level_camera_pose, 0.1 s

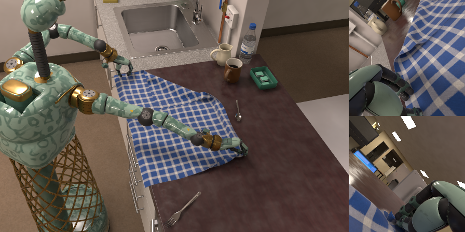R 337 1149 924, 66 75 -6, 75 -66 -7, 0, tips 11 34 103, 18 38 104, 3 41 104. L -177 1159 1386, 2 100 1, -95 2 -33, 23, tips 13 -22 104, 18 -57 105, 4 -57 105. Camera 1173, 4 72 69, 100 -5 0
R584787481566575494575434493000t500500500i500500500m500500500 L456790597502600501405502467023t500500500i500500500m500500500

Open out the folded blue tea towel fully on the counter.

R584788481565575494575434493000t507531481i496478486m502489494 L456790597502600501406502467023t500499500
